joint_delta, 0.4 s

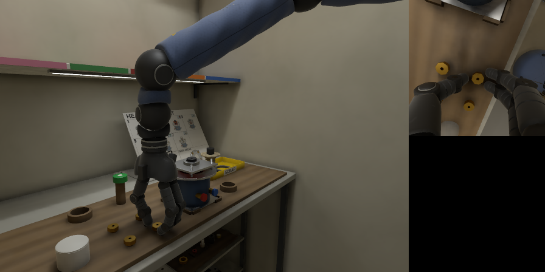R joints 104 13 -127 89 -56 14 -28, 820 -20 36, 0 0 -100, -97 -23 0, 32, tips 0 -28 176, 15 26 178, -15 26 178. Torso joints 724. Base. Camera 369 310 344, 66 -73 -17, -74 -67 1

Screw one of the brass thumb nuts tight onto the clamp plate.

R498500500499502498499493t500504500i500496500m500495500 B500500500
